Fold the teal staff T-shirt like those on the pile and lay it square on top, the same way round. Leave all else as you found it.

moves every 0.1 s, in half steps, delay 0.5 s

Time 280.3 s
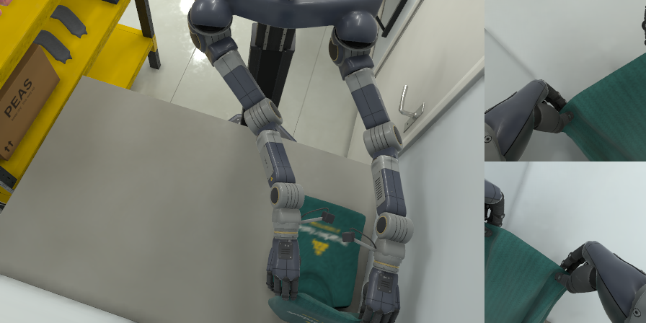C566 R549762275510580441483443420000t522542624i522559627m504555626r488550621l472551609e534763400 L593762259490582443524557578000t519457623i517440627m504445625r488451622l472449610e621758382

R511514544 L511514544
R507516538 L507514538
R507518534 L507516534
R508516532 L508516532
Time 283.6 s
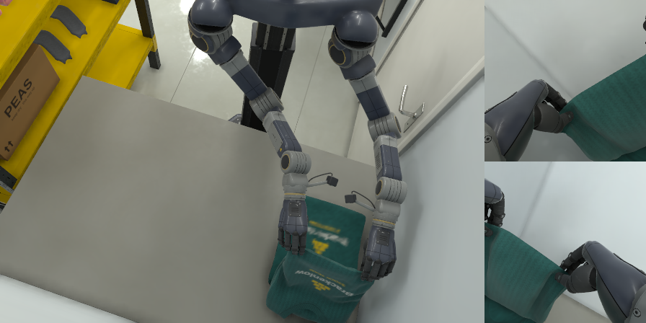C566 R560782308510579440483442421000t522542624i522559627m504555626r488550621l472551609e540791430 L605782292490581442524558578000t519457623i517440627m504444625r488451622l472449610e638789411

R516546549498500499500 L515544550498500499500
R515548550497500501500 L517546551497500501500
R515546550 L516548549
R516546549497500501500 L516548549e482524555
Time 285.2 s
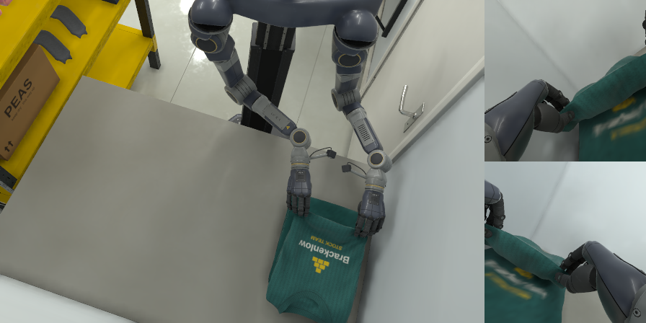C566 R574821347509575435484436425000t522542624i522559627m504556626r488550621l472551609e518810457 L618821331488577437522564574000t521458623i523440627m505444626r488450622l472449610e611813455

hold
R499498502
hold
hold
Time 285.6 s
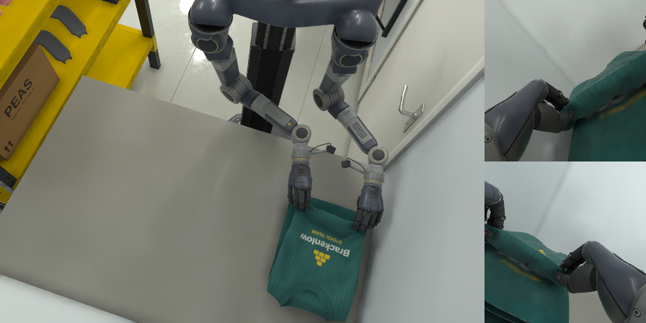C566 R576827354508573432484434427000t522542624i522559627m504556626r488550621l472551609e514811458 L620827337487574434522567571000t521458623i523440627m505444626r488450622l472449610e598814455

hold
R498502505 L499500508
R498506510 L499504513
R500508515 L498506514
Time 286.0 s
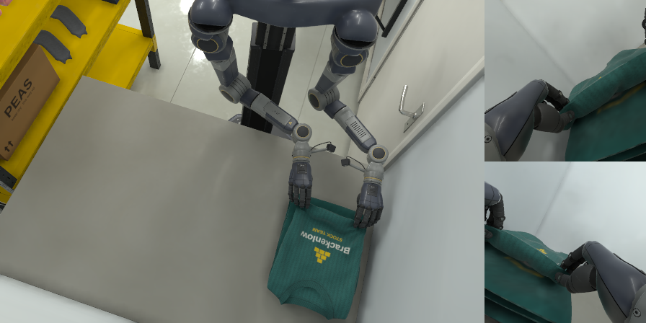C566 R577828354508573432484433427000t522542624i522559627m504556626r488550621l472551609e514811458 L621828338487574434522567571000t521458623i523440627m505444626r488450622l472449610e597814455

R499508517500498500500 L498508514
R497508516 L499508517500498500500
R497508516 L500508520e477498503
R499508517 L498508519
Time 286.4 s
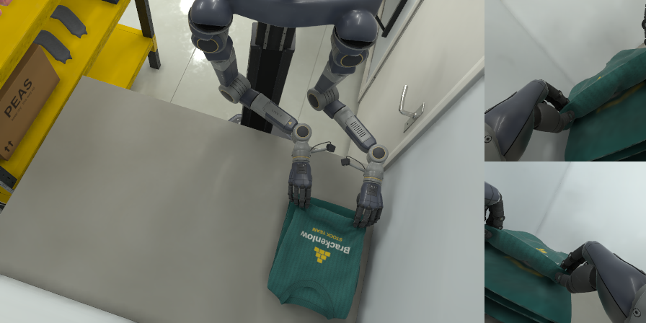C566 R576829356508573432484433427000t522542624i522559627m504556626r488550621l472551609e514812458 L621829340487574434522567571000t521458623i523440627m505444626r488450622l472449610e595814455

R499506517500498500500 L498508519
R500504515 L501506518500498500500
R499504513 L501504513
L499502508
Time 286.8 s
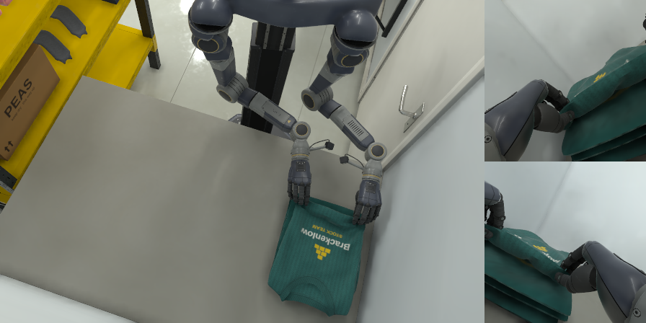C566 R576831359509573432485433427000t522542624i522559627m504556626r488550621l472551609e512812459 L621831343488574434521567571000t521458623i523440627m505444626r488450622l472449610e590814455

hold
hold
hold
hold
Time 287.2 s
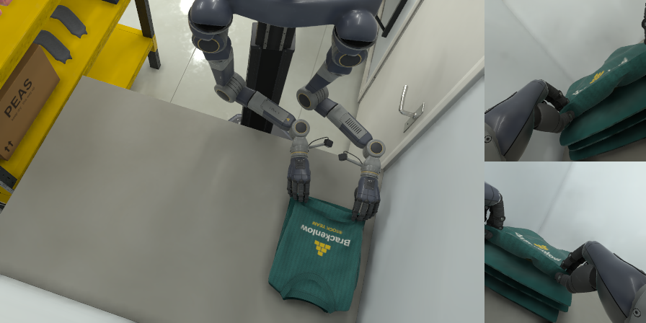C566 R577832361509573432485433427001t522542624i522559627m504556626r488550621l472551609e510813460 L621832346488574434521567571000t521458623i523440627m505444626r488450622l472449610e586814455

L499498502
hold
L499500502
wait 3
R500500504 L500498504
R500502509 L501500507
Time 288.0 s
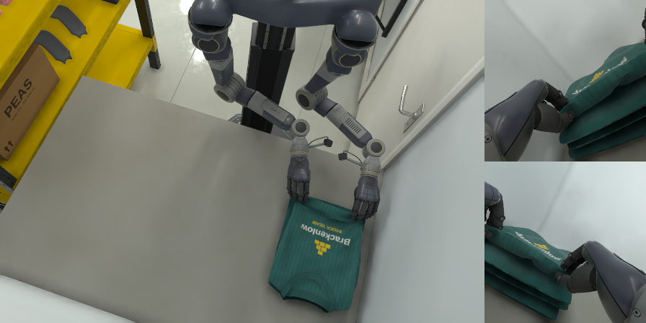C566 R577832361509573432485433427001t522542624i522559627m504556626r488550621l472551609e510813460 L621832346488574434521567571000t521458623i523440627m505444626r488450622l472449610e586814455

R500502509 L500502509
R500500509t495514494i499487495m500495498 L500500509t499469484i497525490
Rt494504498i499496498m500503500r499508502l498508502 Lt497483491i498514494m499501497r499492501l498492502
Rt493484501i499513500m500513500r499522502l497520502 L500496504t495511501i500492499m499484500r499479502l498479502
R499496502t493470500i499524499m500525499r500531500l499528501 Lt495532502i501478499m500473500r500469500l500471500
Rt496469500i500523499r501523499l502526498 L499496502t495535501i499480499m500476500r501477499l501478499
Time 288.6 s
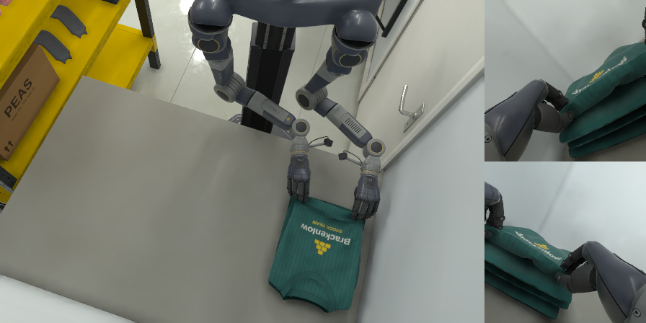C566 R577833362509573432485433427001t522541624i522559627m504556626r488550622l472551609e509813460 L622833347488574434521567571000t521458623i523440627m505444626r488450622l472449610e585813455

R499496502i500514499m500515500r501511499 L497496501t498525500i499483499r501489498l501488499
R498498504t500489499r500506499l502507498 L497498503t498518499i500493499r500494499l502492498
R499496502t500498500 L498500504t499515500r500496499
R499496502 L499500502t499514499l501497499
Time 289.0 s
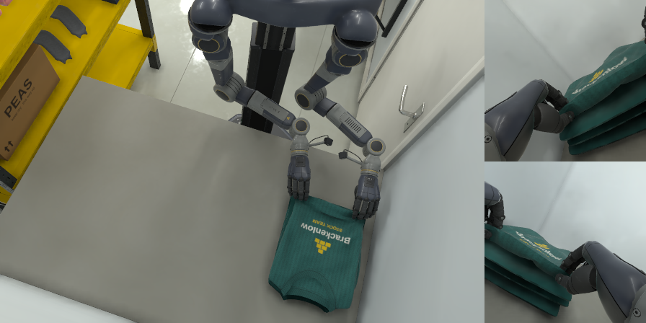C566 R577833363509573432485433427016t517533625i521565626m504564626r487564624l470565612e509813460 L622833347488574434521567571011t518462623i521436626m504435625r487436624l470434612e585813455

R499496502t500502501 L501500503t500514499e506500505
R498496504t500501500 L500498504t500512499e506500507
R498496504 Lt500506500
R498496504 L499496502t500496501
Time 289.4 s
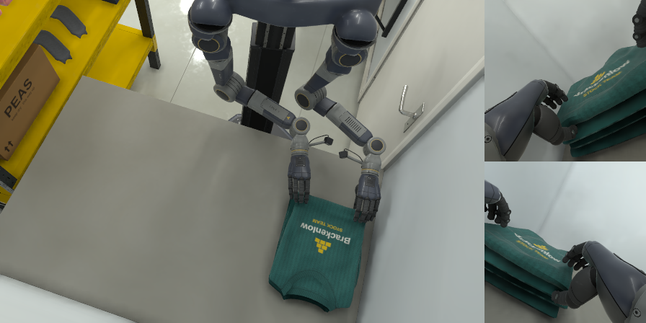C566 R577832363509573432485433427061t515508624i521584625m504584626r488583622l472586609e509813460 L622831348488574434521567571055t515486624i521416625m504416625r488417622l472415610e584813455

R498496504 L498496504t500492501
R500496504 L498494505t501491501
R500496504
R500494504 L500496504
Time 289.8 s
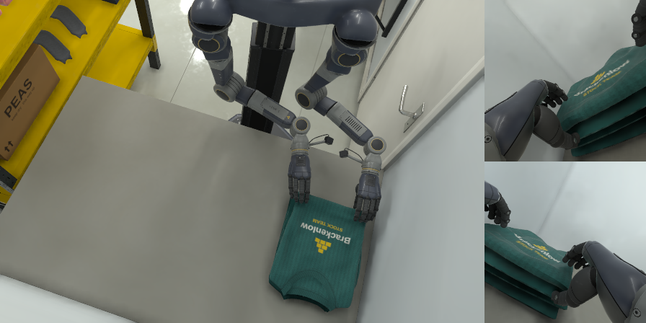C566 R577831363509573432485433427060t515509624i521584625m504584626r488585622l473586609e509813460 L622831348488574434521567571069t515500623i521415625m504415625r488415621l472413609e585813456

L500496504t500497500
R500496504 L500494504t500498500
R499496506
R499494506 L499494506
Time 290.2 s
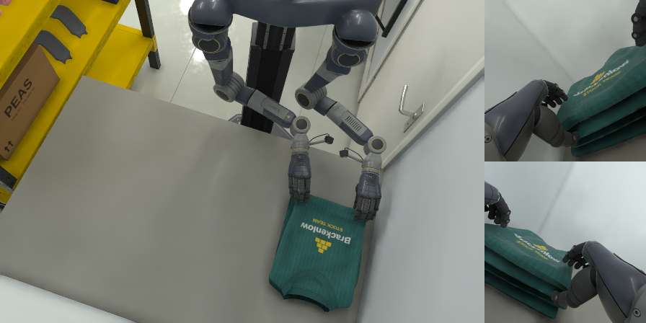C566 R577831364509573432485433427060t515509624i521584625m504584626r488585622l473586609e509813460 L622831348488574434521567571063t515493624i521415625m504415625r488415621l472413609e585813456

R499490506502498501500 L499488508503500499500
R500482509504498500500 L500480509505500498500
R501474512508500497500e500500496 L501474512508500497500
R502470514510502498500e500500491 L503470512510500498500
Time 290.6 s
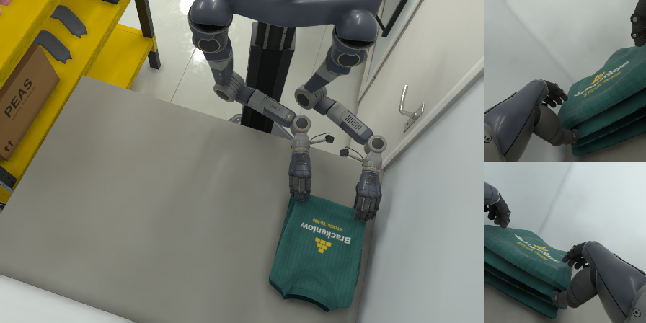C566 R578830365509573432485433427060t515509624i521584625m504584626r488585622l473586609e509813460 L622830349488574434521567571060t515490624i521415625m504415625r488415621l472413609e585813456

R502466514510500498500 L502468514510500498500
R501466513510500498500 L500466515511500496500
R500466515510500498500 L498466514511500496500
R498468514510500498500 L498468514510500498500
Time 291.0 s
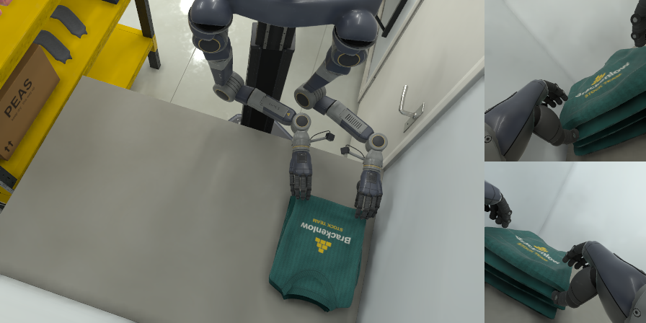C566 R578827366510574434486435425060t515509624i521584625m504584626r488585622l473586609e509813460 L623827350489576436521565573060t515490624i521415625m504415625r488415621l472413609e584813456

R499474513510500498500 L499472513508500497500
R500480511507500499500 L498478510507500499500
R499486506 L498488505
L498494504
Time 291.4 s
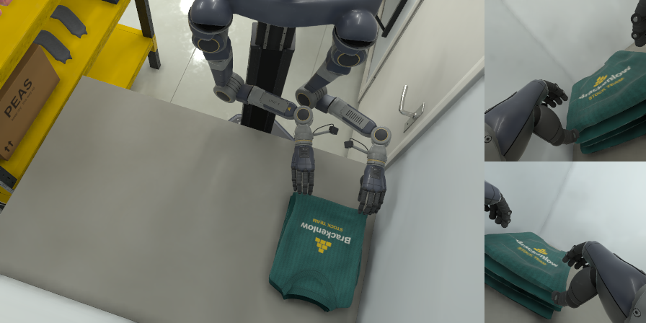C566 R579820369511580441484442420060t515509624i521584625m504584626r488585622l473586609e510813459 L624820354491582443523557579060t515490624i521415625m504415625r488415621l472413609e586813456

R497498501500500500500
hold
R495498502t500496500i500504500m500504500r500504500l500504500 Lt500505500i500496500m500496500r500496500l500496499
R488486501502500501500t500488500i500513500m500513500r500513500l500511497 L497492503501500498500t500513500i500488500m500488500r500487500l500489497
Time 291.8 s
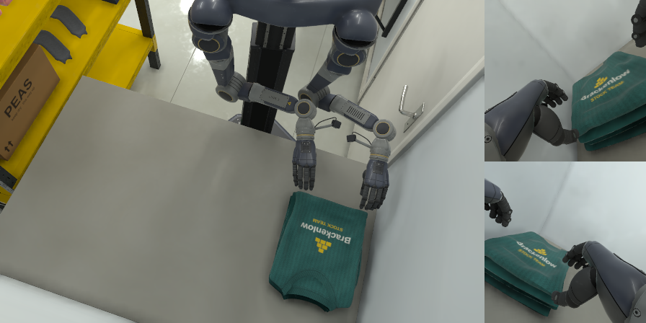C566 R579815371512583445484447417060t515509624i521584625m504584626r488585622l473586609e511812460 L623815356492585447523553582060t515490624i521415625m504415625r488415621l472413609e589814455

R481472503506500501500t501482499i500520499m500520499r500518500l500515494 L493484506503500499500t500520499i500481499m500480500r500480500l500484494
R475464502510502502500t501483499i500516499m500517500l500513494 L490478509504498500500t500517498i500484499m500483500l500487494
R471460502509502504500t500490499r500508500 L490476509506498501500r500491500
R465458500510500502500m500503500r500505500 L487474510506498501500r500497500
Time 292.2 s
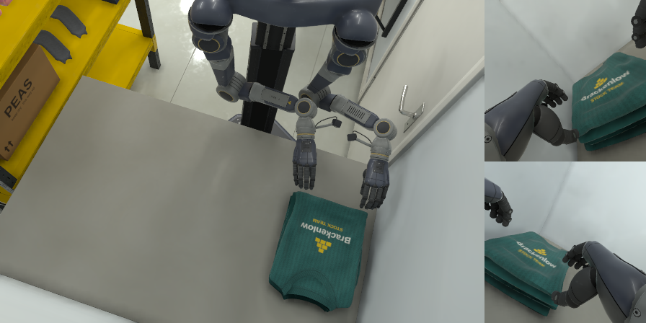C566 R578815371512583445484447417065t515507624i521587626m504586626r488587622l472590609e511812459 L623815356492585447523553582065t515493624i521413625m504413625r488413622l472410609e588814455

R461454500512500503500 L485472509506498501500
R454454499513500506500 L481470509507498499500
R452456499513500506500i500502499 L481472509507498499500
R449458497514502504500 L479472508506498501500
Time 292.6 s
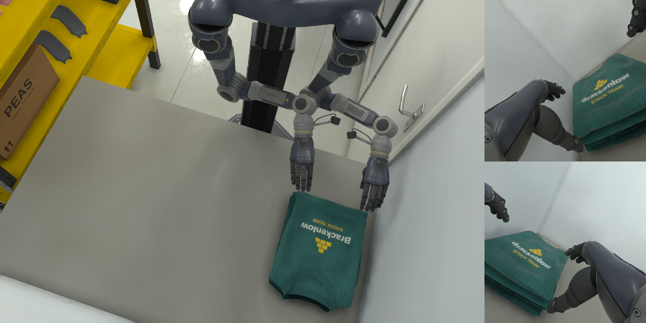C566 R573807371510586451484452413096t515488623i521604625m504606626r487605622l472604603e513812459 L622811357493587451522550584096t515512623i521394624m504394625r488394622l472396602e590814455

R443460496515502505500 L476472509508498501500
R441462496515500505500e538486488 L476472509509498500500
R442462494514500504500 L474474508509498500500
R440466493513502506500 L473476508508496501500
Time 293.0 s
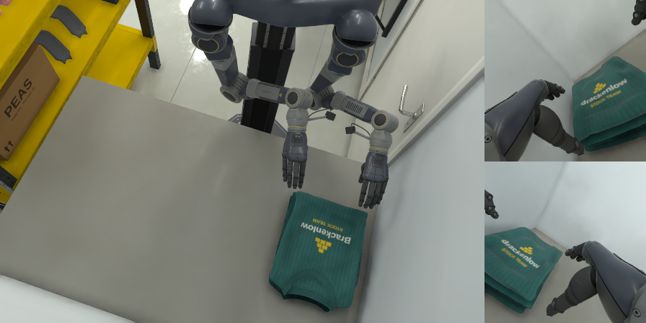C566 R564799371507591458486460410096t515488623i521603625m504606625r487607622l472604602e516811458 L619806359494589455521546587096t515512623i521394624m504394625r488393622l472395602e593814455

R438470492513502506500 L471476507506498501500
R440472493514500504500 L473478506506498501500
R442476492514500504500 L473482506506498501500
R447480492511502505500 L475484506506498501500
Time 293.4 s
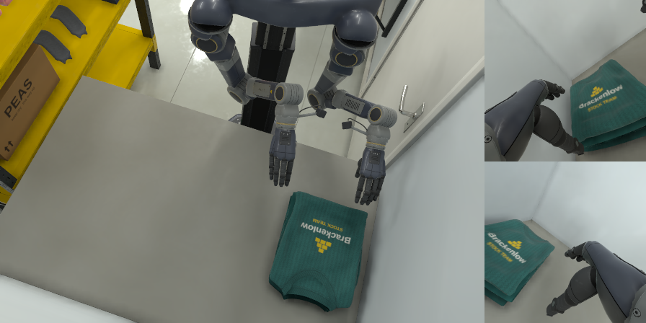C566 R552791370504595469487470406096t515488623i521601626m504606625r487607622l472604602e524808455 L614800360494592461519540590096t515512623i521394624m504394625r488393622l472395602e598815454

R450484493509502504500 L478486505506498501500
R456488496507500503500 L479488504504498500500
R462490496507500503500 L481490504503500499500
R477494498 L489492504503500499500
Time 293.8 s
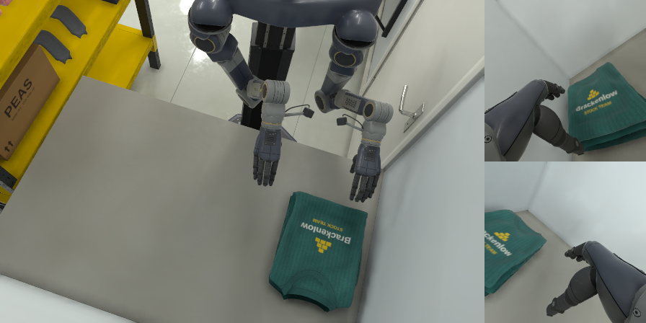C566 R537784368500598480487480403096t515488623i521601626m504606625r487607622l472604602e531803448 L607795362494594466517535592096t515512623i521394624m504394625r488393622l472395602e604814452

hold
hold
hold
hold
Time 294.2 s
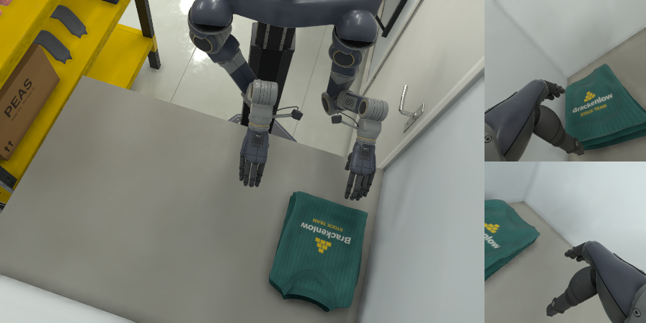C566 R529782367498599486487486402096t515488623i521601626m504606625r487607622l472604602e535800441 L604793362495595469516532594096t515512623i521394624m504394625r488393622l472395602e609814449

hold
hold
R500500500
hold
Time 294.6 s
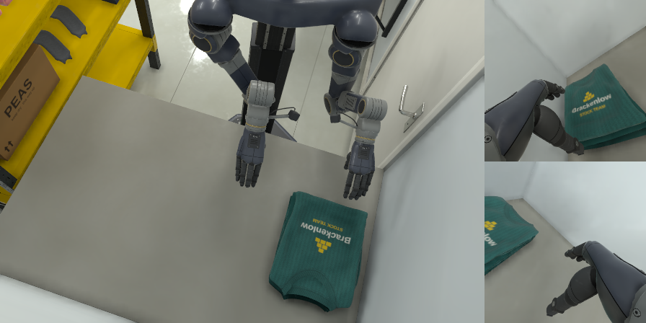C566 R528782366498599486487486402096t515488623i521601626m504606625r487607622l472604602e535799441 L604793362495595470516531594096t515512623i521394624m504394625r488393622l472395602e611813448

hold
hold
hold
hold
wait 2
